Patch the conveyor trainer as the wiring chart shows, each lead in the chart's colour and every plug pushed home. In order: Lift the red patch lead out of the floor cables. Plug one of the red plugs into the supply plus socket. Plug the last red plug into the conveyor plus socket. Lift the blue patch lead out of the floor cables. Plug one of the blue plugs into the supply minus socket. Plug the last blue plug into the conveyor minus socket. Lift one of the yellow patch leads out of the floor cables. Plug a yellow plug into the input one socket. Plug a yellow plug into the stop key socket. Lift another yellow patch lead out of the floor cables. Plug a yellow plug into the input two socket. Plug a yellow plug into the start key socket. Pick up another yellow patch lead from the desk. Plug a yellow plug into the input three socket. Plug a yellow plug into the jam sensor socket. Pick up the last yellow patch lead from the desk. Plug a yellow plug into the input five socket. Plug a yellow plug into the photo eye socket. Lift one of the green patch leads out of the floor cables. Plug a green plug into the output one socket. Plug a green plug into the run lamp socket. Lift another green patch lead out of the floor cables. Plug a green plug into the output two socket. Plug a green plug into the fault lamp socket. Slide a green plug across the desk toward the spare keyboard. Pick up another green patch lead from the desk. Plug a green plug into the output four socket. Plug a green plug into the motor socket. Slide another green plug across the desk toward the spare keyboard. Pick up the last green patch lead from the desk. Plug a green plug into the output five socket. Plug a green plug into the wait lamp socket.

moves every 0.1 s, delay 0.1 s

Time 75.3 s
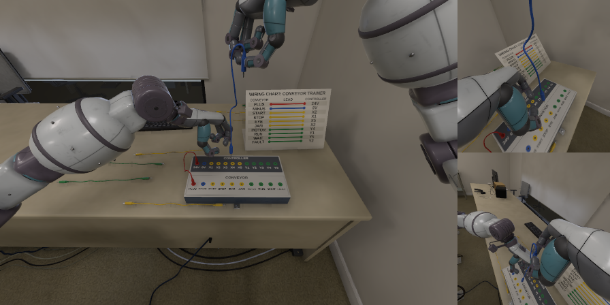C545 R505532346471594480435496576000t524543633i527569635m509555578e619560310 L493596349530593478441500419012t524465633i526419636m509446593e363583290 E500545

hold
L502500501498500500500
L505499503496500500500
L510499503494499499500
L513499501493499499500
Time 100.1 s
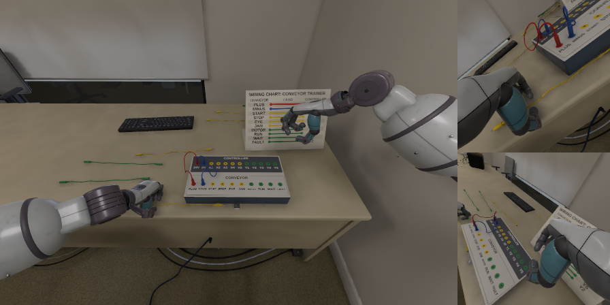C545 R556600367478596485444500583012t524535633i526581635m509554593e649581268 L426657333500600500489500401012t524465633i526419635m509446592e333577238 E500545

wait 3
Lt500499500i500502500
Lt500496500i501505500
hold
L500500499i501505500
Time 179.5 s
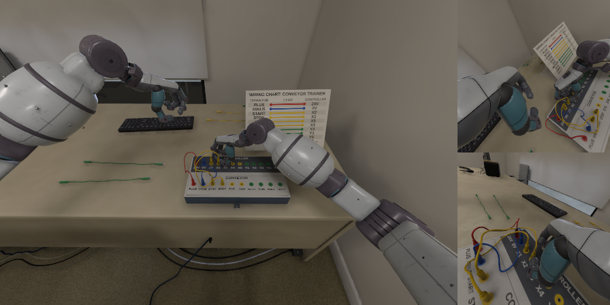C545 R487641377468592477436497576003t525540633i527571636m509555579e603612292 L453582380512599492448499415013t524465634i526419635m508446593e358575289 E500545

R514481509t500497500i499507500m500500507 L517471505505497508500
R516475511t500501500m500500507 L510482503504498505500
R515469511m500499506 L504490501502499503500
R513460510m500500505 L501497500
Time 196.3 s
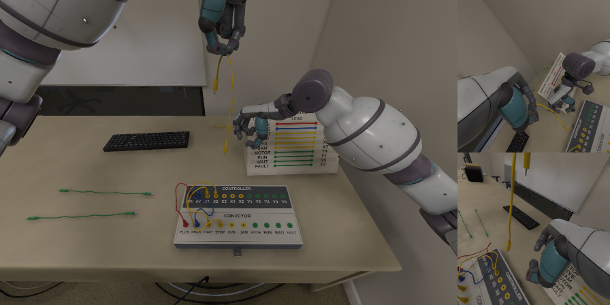C545 R510595356469593479444500583012t525535633i526582635m509555593e629592287 L496528354500600500441500419000t524452634i528435635m509444579e388541320 E500545

hold
hold
B498500500
B489501500
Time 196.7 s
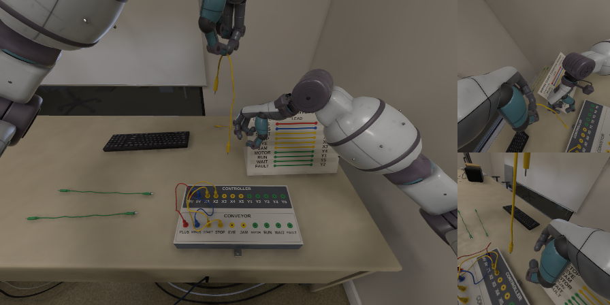C545 R510595356469593479444501583012t525535633i526582635m509555593e629592287 L496528354500600500441500419000t524452634i528435635m509444579e388540320 E500545

B475501500
B460502500
B448503500
B441503500
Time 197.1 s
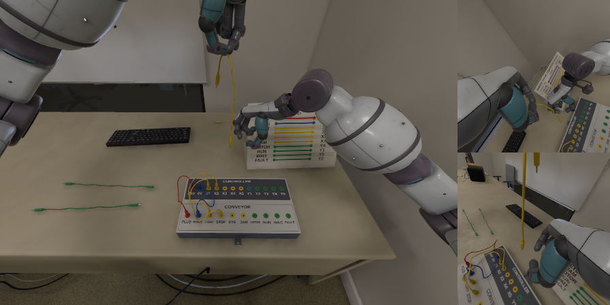C545 R510596356469593478444501583012t525535633i526582635m509555593e629592286 L496528354500600500441500419000t524452634i528435635m509444579e388540319 E500545

B441503500
B446503501
B455502500
B468501500
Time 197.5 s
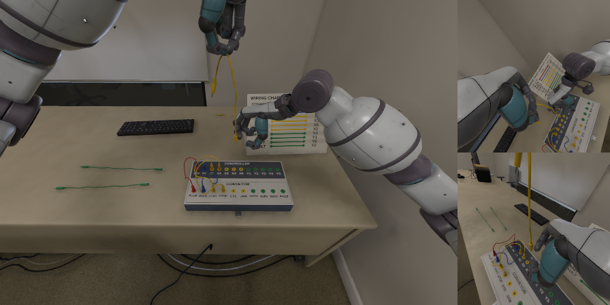C545 R510595357470593479444500583012t525535633i526582635m509555593e629592288 L496528355500600501441501419000t524452634i528435635m509444579e388541321 E500545

R500502503 B484501500
L501502505
hold
hold
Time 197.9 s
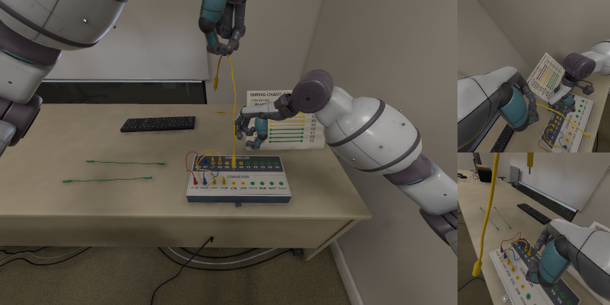C545 R510595357469593479444500583012t525535633i526582635m509555593e629592287 L497528355500600501441501419000t524452634i528435635m509444579e388541320 E500545

hold
hold
hold
hold
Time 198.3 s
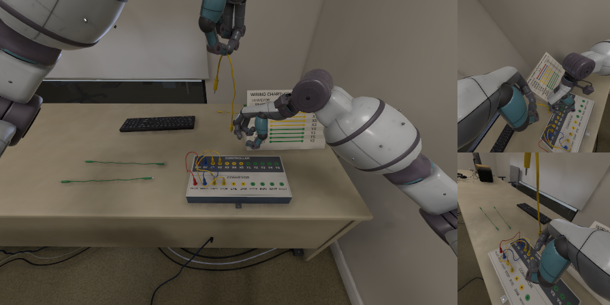C545 R510595357469593479444500583012t525535633i526582635m509555593e629592287 L497528355500600500441501419000t524452634i528435635m509444579e388541320 E500545

hold
hold
hold
hold
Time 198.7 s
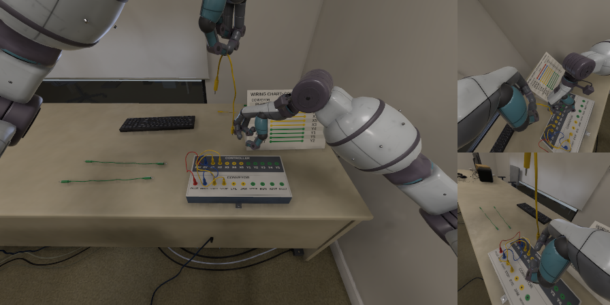C545 R510596356469593479444501583012t525535633i526582635m509555593e629592287 L497528355500600500441500419000t524452634i528435635m509444579e388540320 E500545

hold
hold
hold
hold
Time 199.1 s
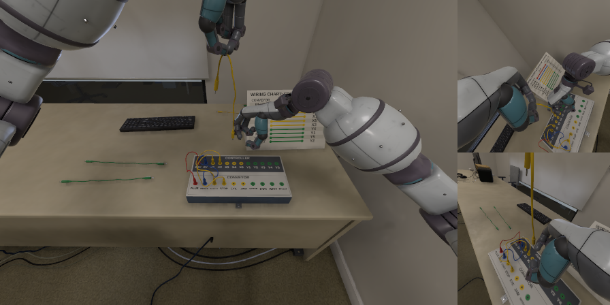C545 R510596356469593479444501583012t525535633i526582635m509555593e629592287 L497528355500600500441500419000t524452634i528435635m509444579e388540320 E500545

hold
hold
hold
hold
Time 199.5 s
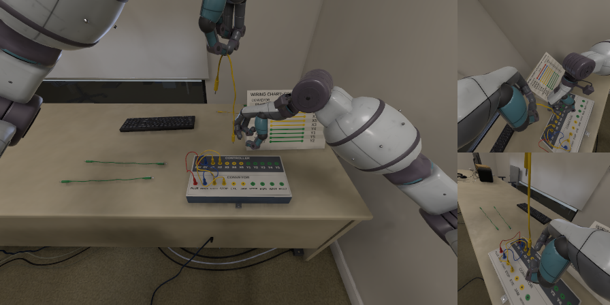C545 R510595356469593479444501583012t525535633i526582635m509555593e629592287 L497528355500600500441500419000t524452634i528435635m509444579e388541320 E500545

hold
hold
hold
hold
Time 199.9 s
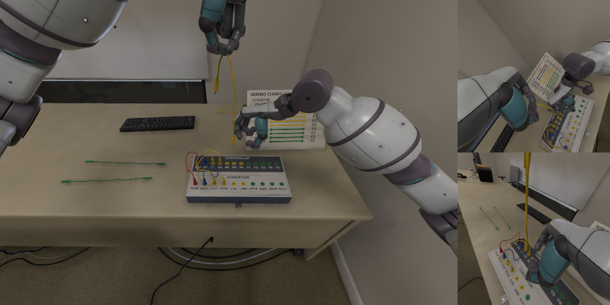C545 R510596356469593479444501583012t525535633i526582635m509555593e629592287 L497528355500600500441500419000t524452634i528435635m509444579e388541320 E500545

hold
hold
hold
hold
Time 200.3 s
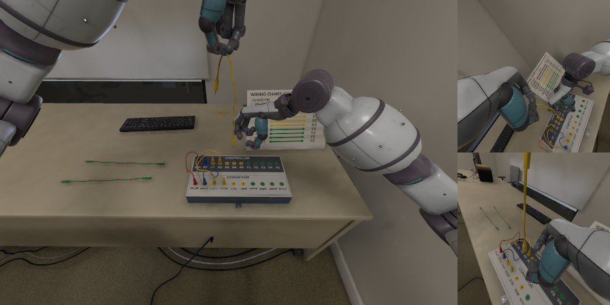C545 R510596356469593479444501583012t525535633i526582635m509555593e629592287 L497528355500600500441500419000t524452634i528435635m509444579e388541320 E500545

hold
hold
hold
hold
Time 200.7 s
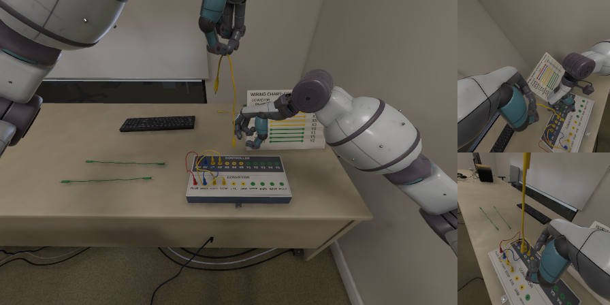C545 R510596356469593479444501583012t525535633i526582635m509555593e629592287 L497528355500600500441500419000t524452634i528435635m509444579e388541320 E500545

hold
hold
hold
hold
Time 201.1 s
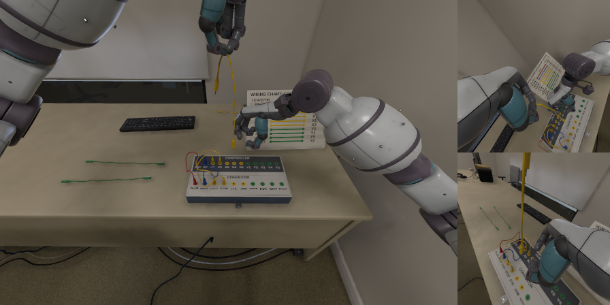C545 R510596356469593479444501583012t525535633i526582635m509555593e629592287 L497528355500600500441500419000t524452634i528435635m509444579e388541320 E500545

hold
hold
hold
hold
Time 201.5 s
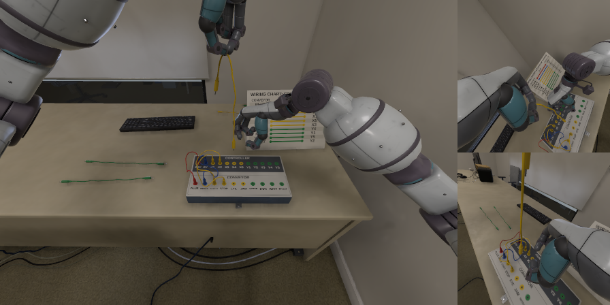C545 R510596356469593479444501583012t525535633i526582635m509555593e629592287 L497528355500600500441500419000t524452634i528435635m509444579e388541320 E500545

hold
hold
R498500499
R495500498
R489499495499500499500
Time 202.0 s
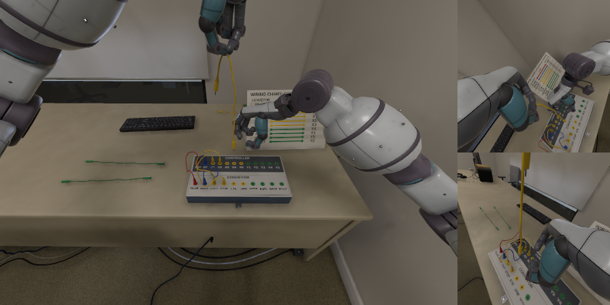C545 R510596356469593479444501583012t525535633i526582635m509555593e628592287 L497528355500600500441500419000t524452634i528435635m509444579e388541320 E500545

R485498494
R483498493499500499500
R485498493499500499500
R488498494
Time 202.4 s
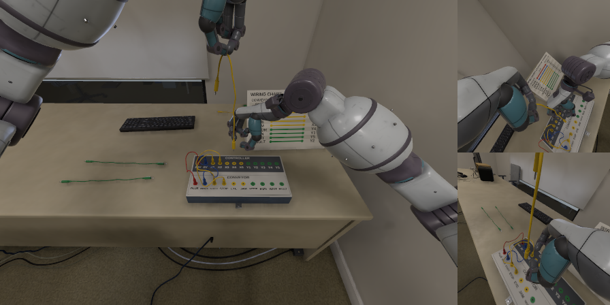C545 R505595354470593478444502583012t525535633i526582635m509555593e625593290 L497528355500600500441500419000t524452634i528435635m509444579e388540320 E500545

R492499496499500500500
hold
hold
hold
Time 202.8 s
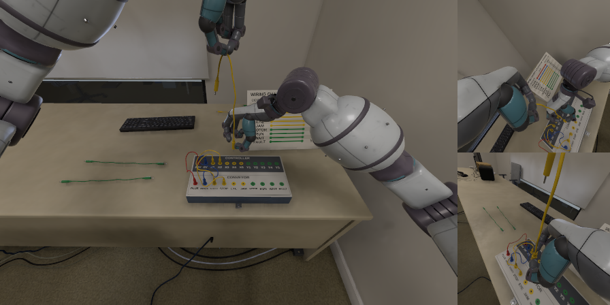C545 R501595352471593476444504583012t525535633i526582635m509555593e623593292 L497528355500600500441500419000t524452634i528435635m509444579e388540320 E500545

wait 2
R499500499t500502500i501496500
R498500499t500504500i501495500
R498500499i501495500
Ri500495500
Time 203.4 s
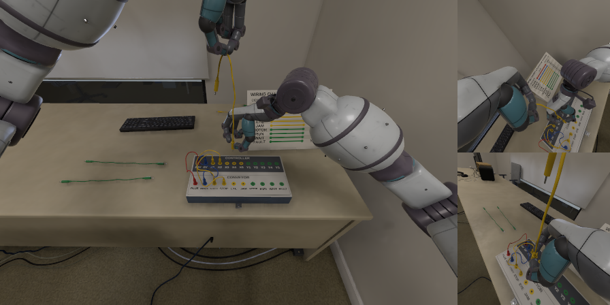C545 R501595352471593476444504583008t525538633i527578635m509555593e623593292 L497528355500600500441500419000t524452634i528435635m509444579e388541320 E500545

Rt499502500i500495500
Rt499502500i500495500
Rt500503500i501495500
Rt500504500i500495500
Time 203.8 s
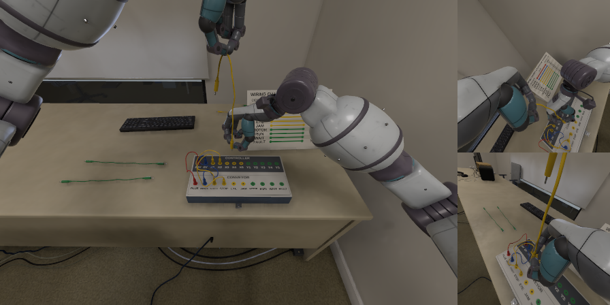C545 R501595352471593476444504583001t524541633i527571636m509555593e623593292 L497528355500600500441500419000t524452634i528435635m509444579e388541320 E500545

Rt500504500i500495500
Rt500501499i500498499
Rt501505497i501495496m500500497
Rt502509495i502492494m500499496
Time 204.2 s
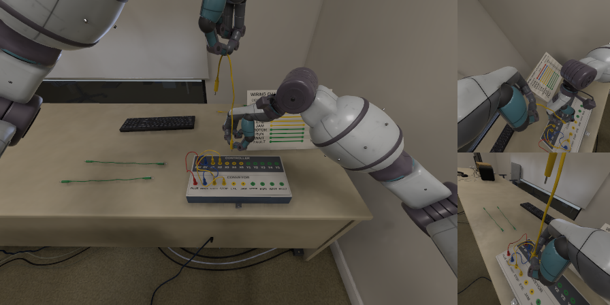C545 R501595352471593476444504583000t524543633i527568635m509555592e623593292 L497528355500600500441500419000t524452634i528435635m509444579e388541320 E500545

Rt502510495i502491494m500499496
Rt502511495i502490495m500500496
Rm500500496
Rt502512495i502489495m500500496
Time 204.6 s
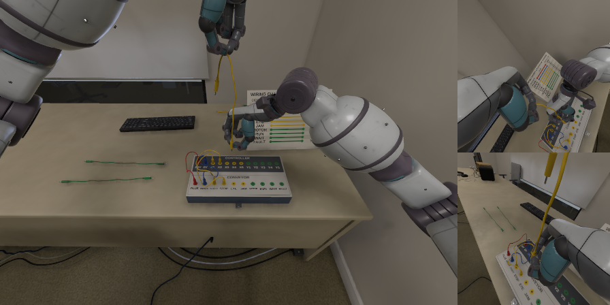C545 R501595352471593476444504583000t524543633i528568635m509554587e623593292 L497528355500600500441500419000t524452634i528435635m509444579e388541320 E500545

Rm500500496
hold
Ri502489494m500500496
hold
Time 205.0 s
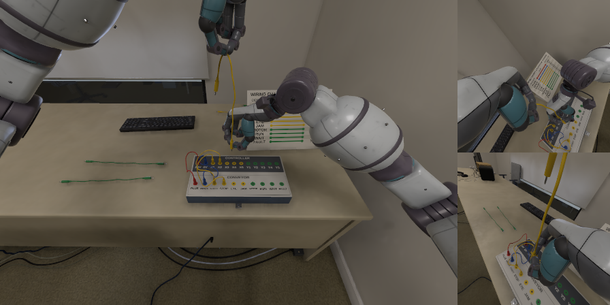C545 R501595352471593476444504583000t524543633i528568635m509554583e623593292 L497528355500600500441500419000t524452634i528435635m509444579e388541320 E500545

hold
R502497499m500501498 L498501499
R504493499501499500500 L496503499499501499500
R508485498501498500500 L492507497498502498500
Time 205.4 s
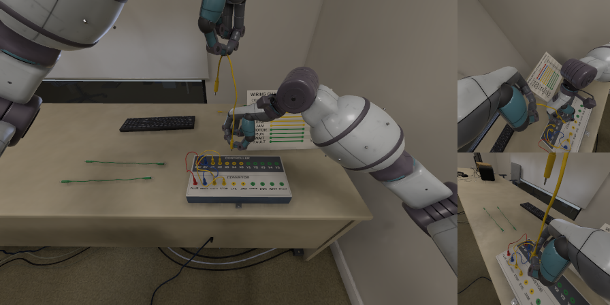C545 R501594352471593476444503583000t524543633i529568636m509555579e623593292 L496528354500600500441500419000t524452634i528435635m509444579e388541320 E500545

R513479496501498500500 L488510496498503497500
R518470495502497501500 L484514494497504497500
R521463494503496501500 L482517493496505496500
R522457493503495501500i501489493m500501500 L484521493495506494500
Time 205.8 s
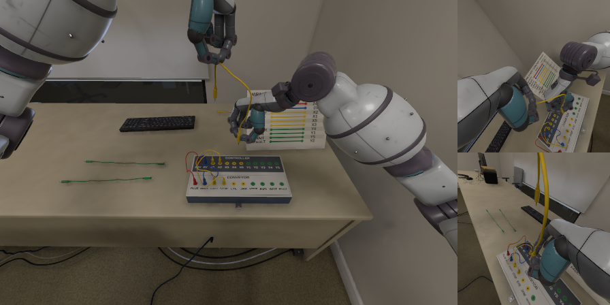C545 R508582350471593479440500580000t524543633i529568636m509555579e628587291 L490534352505600496437500423000t524452634i528435635m509444579e380548315 E500545

R521454493502495501500 L486524493494506493500
R515451495502496501500 L491528494493507493500
R508450497501497500500 L498530495492508493500
R499449498500498500500 L505530496492508493500
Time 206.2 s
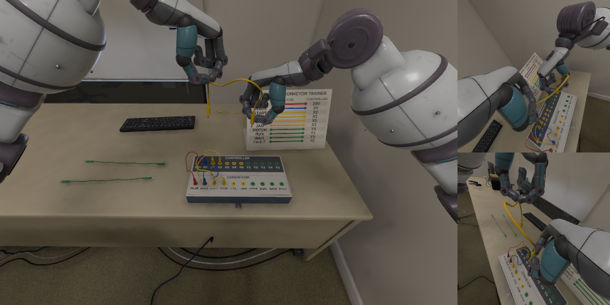C545 R515562348471594481436496577000t524543633i527568635m509556579e631578294 L487545349514598485429500430000t524452634i528435635m509444579e374561309 E500545

R492449499500499500500e488470524 L510528497493507493500
R487452499500499500500 L514525498494506494500
R486455500 L517522499494505495500
R487463500 L516518500495504496500
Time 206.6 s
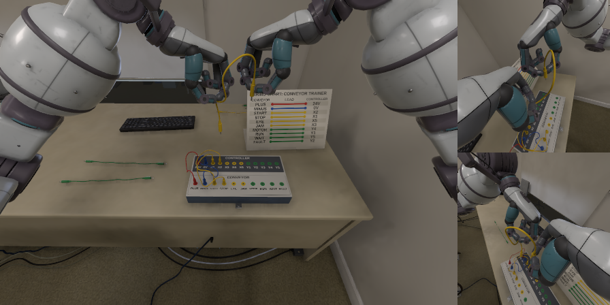C545 R510542347471594480435496576000t524543633i527568635m509556579e624566304 L493555347520595475423500436000t524452634i528435635m509444579e376571307 E500545

R490472500 L513514500497503497500
R493481500 L508509500498502498500
R496488500 L505505500
R498494500 L503502500499500499500
